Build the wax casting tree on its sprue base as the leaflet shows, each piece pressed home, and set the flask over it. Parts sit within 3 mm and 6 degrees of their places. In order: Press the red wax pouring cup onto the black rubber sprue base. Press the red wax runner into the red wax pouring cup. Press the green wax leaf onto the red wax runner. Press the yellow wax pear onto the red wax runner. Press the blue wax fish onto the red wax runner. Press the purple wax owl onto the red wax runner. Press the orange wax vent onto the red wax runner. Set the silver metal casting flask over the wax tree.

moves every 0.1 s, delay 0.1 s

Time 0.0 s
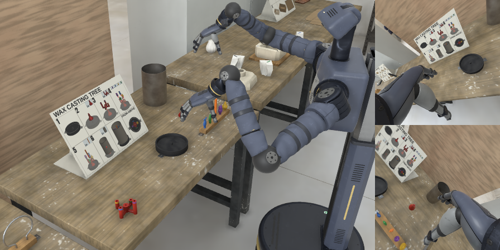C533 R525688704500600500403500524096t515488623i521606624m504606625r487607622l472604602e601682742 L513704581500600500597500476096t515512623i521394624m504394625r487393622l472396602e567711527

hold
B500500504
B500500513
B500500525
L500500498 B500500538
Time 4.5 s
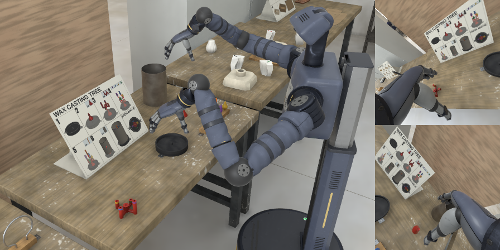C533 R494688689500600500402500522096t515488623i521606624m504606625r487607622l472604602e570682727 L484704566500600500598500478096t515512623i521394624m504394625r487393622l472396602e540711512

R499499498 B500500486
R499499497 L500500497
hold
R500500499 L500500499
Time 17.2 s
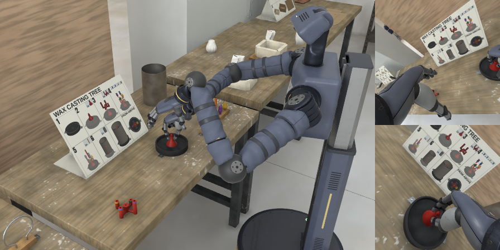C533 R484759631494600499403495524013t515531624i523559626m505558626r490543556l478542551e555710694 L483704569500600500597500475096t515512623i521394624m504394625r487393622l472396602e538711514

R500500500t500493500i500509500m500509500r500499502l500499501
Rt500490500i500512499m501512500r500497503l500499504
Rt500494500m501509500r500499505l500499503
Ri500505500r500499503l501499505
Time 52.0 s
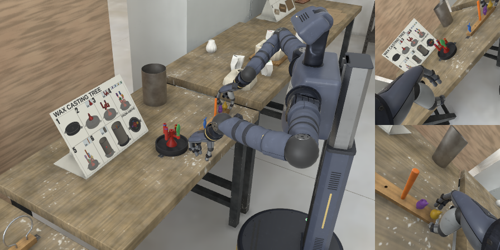C533 R549761705500600500416500554038t515520624i524572626m506573625r490540566l479539559e621687750 L515732561499600500566501425030t515476624i524431626m506430625r490459566l479461560e579669481

Rt500504500i500494500m500495500
Rt500504500i500494500m500495500
Rt500504500i500494500m500495500
Rt500504500i500494500m500495500
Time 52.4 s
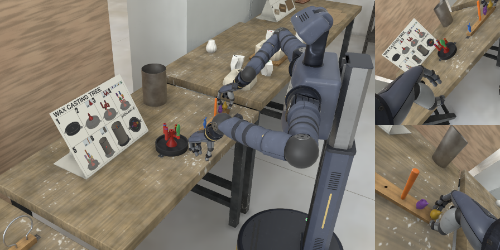C533 R549761705500600500416500554026t515525624i524565626m506567625r490540566l479539559e621687750 L515732561499600500566501425030t515476624i524431626m506430625r490459566l479461560e579669481

Rt500504500i500494500m500495500
Rt500502500i500499500m500495500
Rt500499500m500495500
Rm500495500
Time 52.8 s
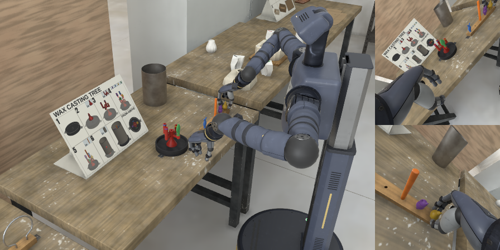C533 R549761705500600500416500554022t515526625i524564626m506562626r490540566l479539559e621687750 L515732561499600500566501425030t515476624i524431626m506430625r490459566l479461560e579669481

Rt500509498i499492498m500497498r500500499
Rt501517496i499490497m500496497r500500497l501500498
hold
Rt502517495i499491497m500494497r500500497l501500497
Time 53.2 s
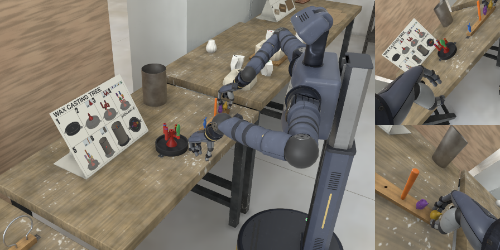C533 R549761705500600500416500554019t515527624i524561626m506561625r490540564l479539558e621687750 L515732561499600500566501425030t515476624i524431626m506430625r490459566l479461560e579669481

Ri498491497r500500497
R499498501t502517495r500500497l500500497
R499495501i498490497r500500497
R499491501t503518495m499493497r500500497l500501498
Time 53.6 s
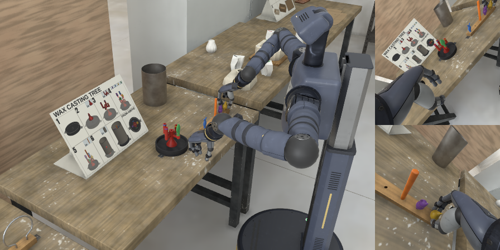C533 R549760705500600500416500554019t515527624i524561626m507561625r490540560l479539555e621687750 L515732561499600500566500425030t515476624i524431626m506430625r490459566l479461560e579669481

R499488500r500501497l500501498
R499487500l500501498
R498486500t503519495i497489497l500501498
R492482502m500492497r499501499
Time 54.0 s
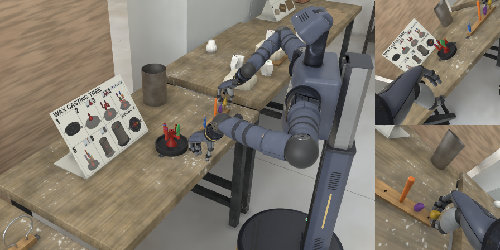C533 R549754705500600500416500554019t515528624i524561626m506561625r490541558l479540552e622685750 L515732561499600500566500425030t515476624i524431626m506430625r490459566l479461560e579669481

R486479503t503519494i498489496l500501499
R478477504t503520494i498488496r500501499l500501499
R472477505r500501499
R470477506t503521494
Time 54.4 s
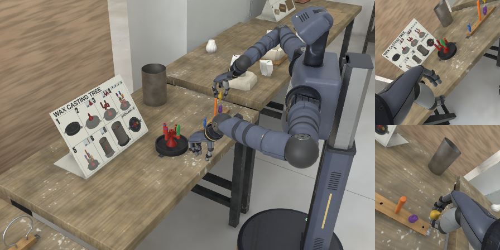C533 R540745707500600500416500554018t515528624i524561626m506561625r490542556l478542551e618682750 L515732561499600500566501425030t515476624i524431626m506430625r490459566l479461560e579669481

R471478505500500499500m499491496r500502499
R472483494t504521493i498487495e472489494
R473488481t504522493
R474492472500500500500
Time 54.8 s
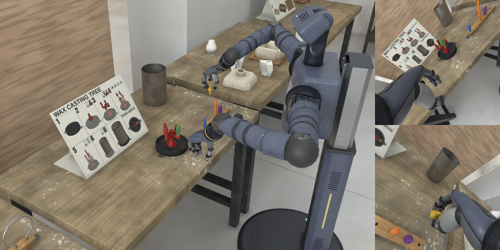C533 R527737704501600500416501554018t515528624i525561626m506561625r490543556l478542551e606678747 L515732561499600500566500425030t515476624i524431626m506430625r490459566l479461560e579669481

R476494468499501499500e459491484
R477494468
R477494469
R477494469
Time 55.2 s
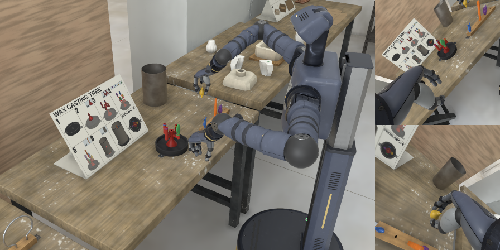C533 R515734689502600499416503555018t515528624i525561626m506561625r490543556l478542551e588675739 L515732561499600500566500425030t515476624i524431626m506430625r490459566l479461560e579669481

R477494469500500499500
R478495469
R479495469499500500500
R481496468499500500500
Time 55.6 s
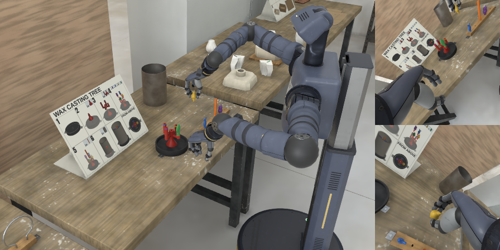C533 R507732676504600498416504555018t515528624i525561626m506561625r490543556l478542551e574673729 L515732561499600500566500425030t515476624i524431626m506430625r490459566l479461560e579669481

R482498467
R483500466500500499500e475496471
R484501466
R484501465499500500500
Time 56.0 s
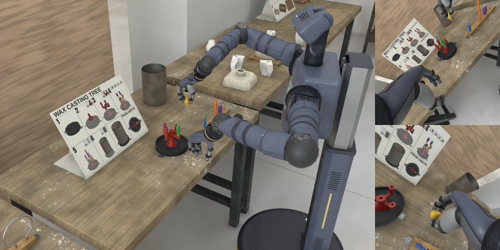C533 R499732661505600498417505555018t515528624i525561626m506561625r490543556l478542551e562672716 L515732561499600500566500425030t515476624i524431626m506430625r490459566l479461560e579669481

R484501465499500500500
R484501465
R484502466500500500500
R486506470
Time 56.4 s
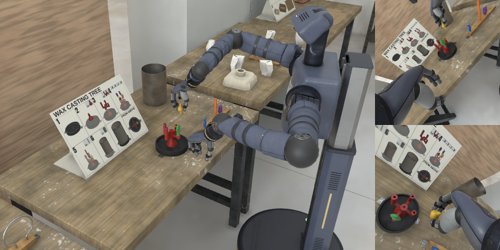C533 R492733646506600498417506555018t515528624i525561626m506561625r490543556l478542551e554673701 L515732561499600500566500425030t515476624i524431626m506430625r490459566l479461560e579669481

R489510477
R494512487
R498512496
R499507501
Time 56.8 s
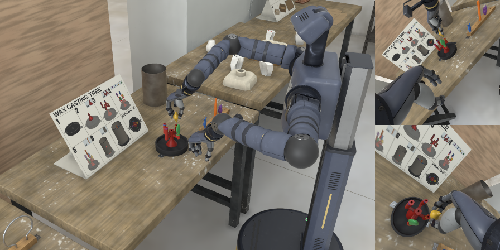C533 R489738639506600498417506555018t515528624i525561626m506561625r490543556l478542551e551676694 L515732561499600500566500425030t515476624i524431626m506430625r490459566l479461560e579669481

R500502501
hold
hold
Ri497486495m500492497
hold
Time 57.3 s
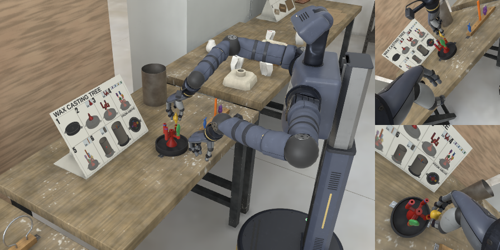C533 R488738639505600497417506555018t515528624i525561626m506561625r490543556l478542551e551676694 L515732561499600500566501425030t515476624i524431626m506430625r490459566l479461560e579669481

R500500500
R500501500499500500500
R501502500498500500500
R501502500497500501500
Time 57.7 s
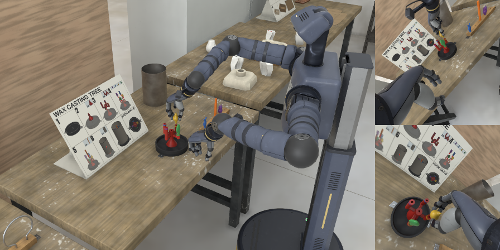C533 R488738639505600496417506555018t515528624i525561626m506561625r490543556l478542551e551677695 L515732561499600500566501425030t515476624i524431626m506430625r490459566l479461560e579669481

R501501500
R501501500499500500500
hold
hold
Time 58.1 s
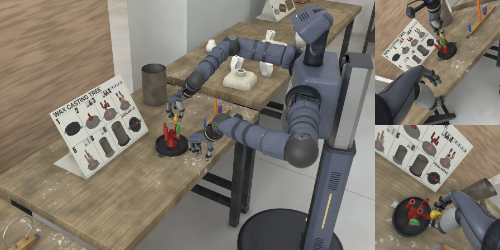C533 R489739639505600494417507555018t515528624i525561626m506561625r490543556l478542551e551678696 L515732561499600500566501425030t515476624i524431626m506430625r490459566l479461560e579669481

hold
R500499501501500501500
hold
hold
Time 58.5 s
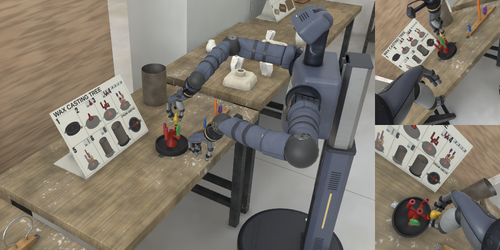C533 R489739639504600495417506555018t515528624i525561626m506561625r490543556l478542551e551677696 L515732561499600500566501425030t515476624i524431626m506430625r490459566l479461560e579669481

hold
R500501500
R500503500
R500503500
R500503500
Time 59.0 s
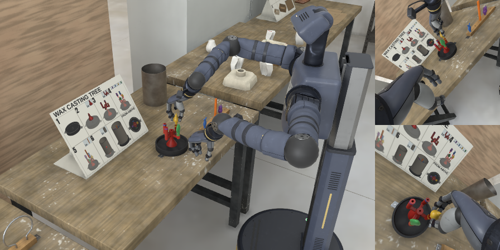C533 R489740639504600495417506555018t515528624i525561626m506561625r490543556l478542551e551678696 L515732561499600500566500425030t515476624i524431626m506430625r490459566l479461560e579669481

R500503500
R500503500
R500503500
R500503500
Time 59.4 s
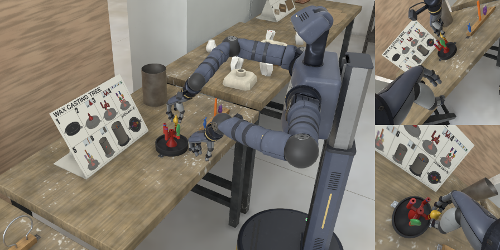C533 R489741639504600495417506555018t515528624i525561626m506561625r490543556l478542551e551679695 L515732561499600500566501425030t515476624i524431626m506430625r490459566l479461560e579669481

R501502500
R501502500
R500503501
R500503501
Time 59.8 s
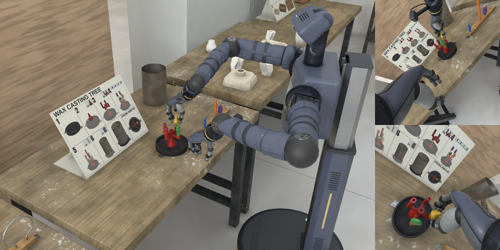C533 R489742639504600495417506555018t515528624i525561626m506561625r490543556l478542551e551679695 L515732561499600500566501425030t515476624i524431626m506430625r490459566l479461560e579669481

hold
hold
hold
R500501500
R500500500
R500499500
R500498500t505522493i496485495m500493497
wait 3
Rt502512497i499493498m500496499
R501500501t501500500i501500500m500499500
Rt500498500i500501500m500501500
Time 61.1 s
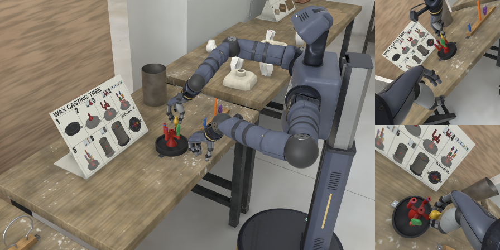C533 R489742639504600495417506555019t515527625i524562626m506561626r490543556l478542551e551679696 L515732561499600500566501425030t515476624i524431626m506430625r490459566l479461560e579669481

Rt500497500i499503500m500503500
Rt500497500i499504500m500504500
Rt500494499i500510499m500509499r500499502l500499501
R500500500t500492500i500513499m500511500r500496504l501497503
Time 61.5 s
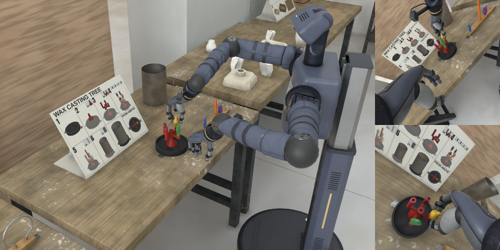C533 R489742639504600495417506555032t515522624i524569626m506568625r490543557l478541551e551679696 L515732561499600500566501425030t515476624i524431626m506430625r490459566l479461560e579669481

Rt500495500i500509499m500509500r500499505l500498505
Rr500499503
Rm500502500r499501505l500500502
R500496500l500501503
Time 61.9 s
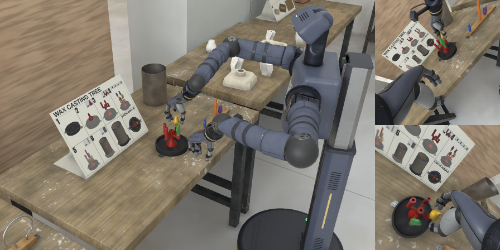C533 R489742639504600495417506555042t515518624i524576625m506575625r490541561l478539556e551679696 L515732561499600500566501425030t515476624i524431626m506430625r490459566l479461560e579669481

R500490500
R500482500r500500502l501500502
R501476501t500502500i500498500m500499500r501499502l501499502
R509480508501500501500t500505499m500498499
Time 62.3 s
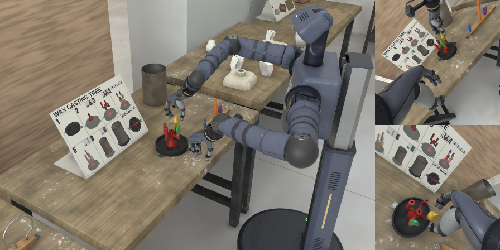C533 R489734640503600495417506555041t515519624i524575625m506575625r490541566l479539559e552675696 L515732561500600500566501425030t515476624i524431626m506430625r490459566l479461560e579669481

R519489516t500502500i500499500m500498500r500499501
R526498521501500501500t500503500i500499500
R529502522502500501500t500508499i500496500m500496500r500500498l500500498
R529504522t500499500i500500501m501500500r500499500l500500501
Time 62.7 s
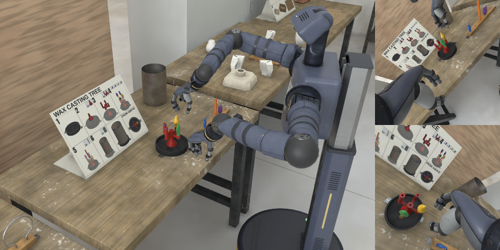C533 R499733648501600497416503555035t515523624i524573625m506573625r490540566l479539559e557672706 L515732561500600500566500425030t515476624i524431626m506430625r490459566l479461560e579669481

R529504521501500500500t500505499i500497500m500496499r500500499l500500499
R529508520502499500500t500499501m500499500r500500501l500500501
R528512518502499501500t500504500i500496500m500498500
R528515518t500499501i500499500
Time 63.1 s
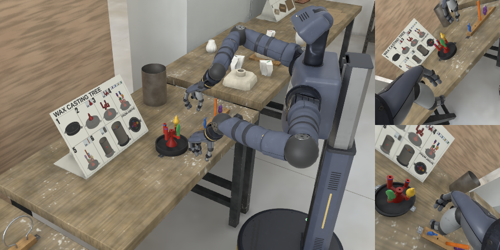C533 R512736656500600499416500554030t515525624i524570625m506570625r490540566l479539559e563673717 L515732561500600500566501425030t515476624i524431626m506430625r490459566l479461560e579669481

R527516518501500500500t500505499i500497500m500497500
R522518514t500499500i500499500m500499500
R515520509
R507519504i500501500
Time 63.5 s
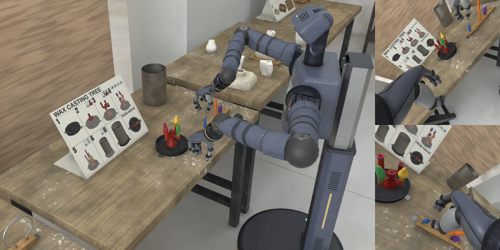C533 R521744663500600500416500554027t515526624i524568625m507569625r490540566l479539559e568677724 L515732561499600500566501425030t515476624i524431626m506430625r490459566l479461560e579669481

R502515501
R500509500
R500503500
hold
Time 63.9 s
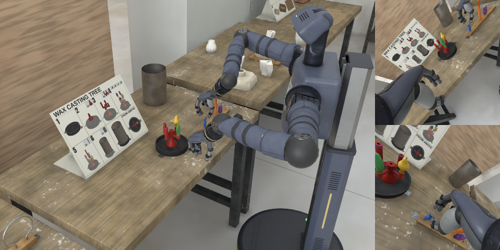C533 R522749663500600500416500554029t515525624i524569625m507569625r490540566l479539559e568679724 L515732561499600500566501425030t515476624i524431626m506430625r490459566l479461560e579669481

hold
R500506500
R500512500
R501514500
R500513500
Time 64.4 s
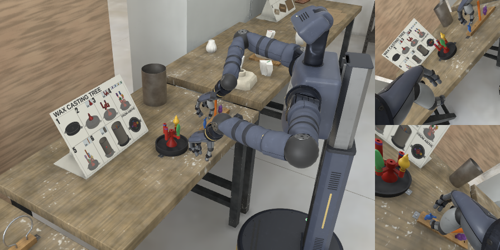C533 R522752663500600500416500554029t515525624i524569625m507569625r490540566l479539559e568682723 L515732561499600500566501425030t515476624i524431626m506430625r490459566l479461560e579669481

R500512500
R501512500
R501513500
R500512500
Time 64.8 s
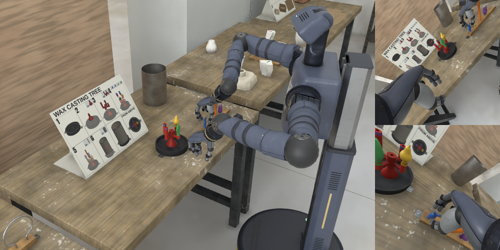C533 R522758663500600500416500554029t515525624i524569625m507569625r490540566l479539559e567685723 L515732561499600500566501425030t515476624i524431626m506430625r490459566l479461560e579669481

R500507500
hold
hold
Rt500504500i500496500m500496500
Ri500495500
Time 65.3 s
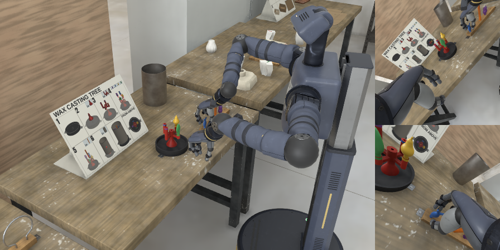C533 R522760663500600500416500554029t515525624i524569625m507569625r490540566l479539559e567686722 L515732561499600500566501425030t515476624i524431626m506430625r490459566l479461560e579669481

Rt500504500i500495500m500496500
Rt500504500i500495500m500496500
Ri500495500m500496500
Rt499503500i500495500m500496500
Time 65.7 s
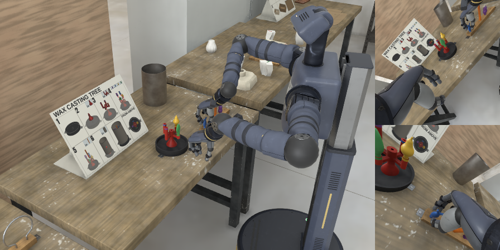C533 R522760663500600500416500554018t516530624i524563626m507564625r490540566l479539559e567686722 L515732561499600500566501425030t515476624i524431626m506430625r490459566l479461560e579669481

Rt499504500i500494500m500495500
Ri500494500m500495500
Rt500504500i500494500m500495500
Rt500499500i500499499m500495500
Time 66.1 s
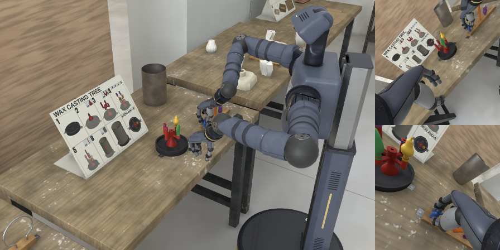C533 R522760663500600500416500554009t514533624i524557626m507558625r490540566l479539559e567686722 L515732561499600500566501425030t515476624i524431626m506430625r490459566l479461560e579669481

Rt501502500i499497499m500499500
Rt501510497i499495498m499497498r500500499l500500499
Rt502519494i498491497m499495497r500500497l501500497
Rt502517494
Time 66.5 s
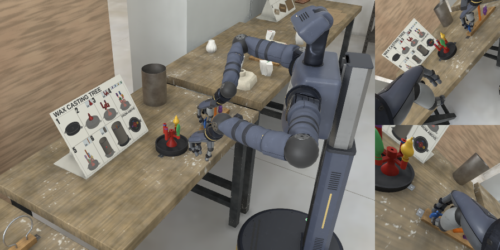C533 R522760663500600500416500554007t514534625i524555626m506556625r490540565l478539559e567686723 L515732561499600500566501425030t515476624i524431626m506430625r490459566l479461560e579669481

Ri498491497m500493497r500500497l501501497
Rr500500497l501501497
R500497500
R500494500r500500497l500500498
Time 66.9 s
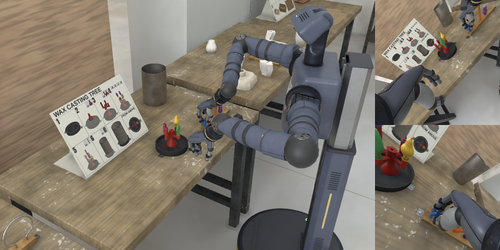C533 R522760663500600500416500554005t514535624i524555626m506556625r490540561l479540555e567686723 L515732561499600500566501425030t515476624i524431626m506430625r490459566l479461560e579669481

R500491500
R500489500r500501497l500500498
R500488500
R500487500
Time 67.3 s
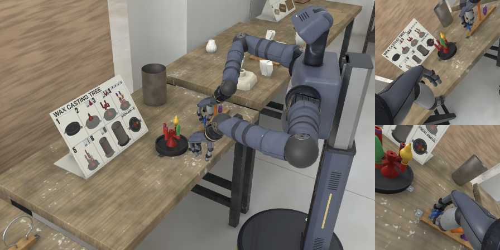C533 R522756663500600500416500554005t514535624i525555626m507556625r490540558l479540553e567683723 L515732561499600500566501425030t515476624i524431626m506430625r490459566l479461560e579669481

R498482500r499501498l500501499
R493478499
R484478498500501500500
R475480497r500502499l500501499
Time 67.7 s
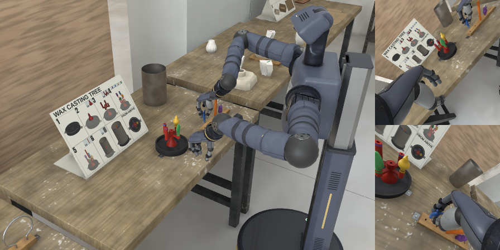C533 R520748663500600500416500554005t514535624i525555626m507556625r490541556l479541552e567679723 L515732561499600500566501425030t515476624i524431626m506430625r490459566l479461560e579669481

R470480496500502500500
R469481495
R469481495500502500500
R470481495500503500500
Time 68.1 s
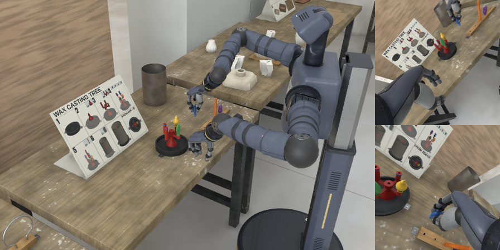C533 R507739661500600500417500556005t514535624i525555626m507556625r490543556l478542551e563675717 L515732561499600500566500425030t515476624i524431626m506430625r490459566l479461560e579669481

R470481496
R471482495501502501500
R473487487501502501500
R475493478500502501500
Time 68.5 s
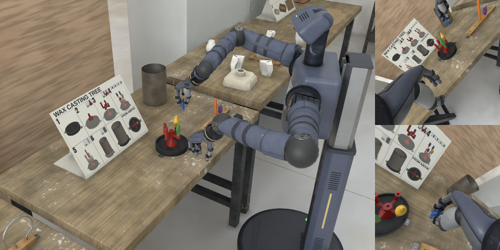C533 R493731658500600501420500560005t514535624i525555626m507556625r490543556l478542551e558672708 L515732561499600500566500425030t515476624i524431626m506430625r490459566l479461560e579669481

R476497473500502501500
R477498472500502501500t503516495i497490496m499492496
R478498472500502501500t503518494i497489496m499491496
R480499473500502501500t503520493i497488495m499490495
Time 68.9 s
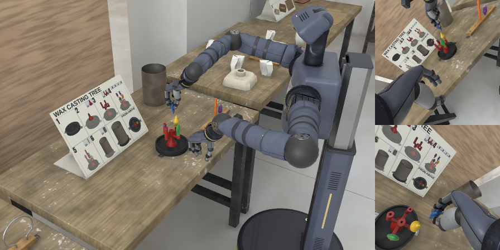C533 R483730646500600501421499562005t514535624i524555626m506556625r490543556l478542551e551673693 L515732561499600500566500425030t515476624i524431626m506430625r490459566l479461560e579669481

R484503477t503521492
R488507482500501501500
R493510490
R498511497
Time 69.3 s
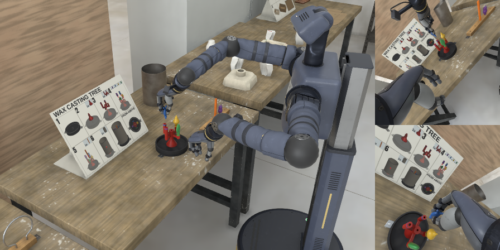C533 R476732637499600501423499564005t514535624i525554626m506556625r490543556l478542551e548675682 L515732561499600500566500425030t515476624i524431626m506430625r490459566l479461560e579669481

hold
R501501501
R501500500
hold
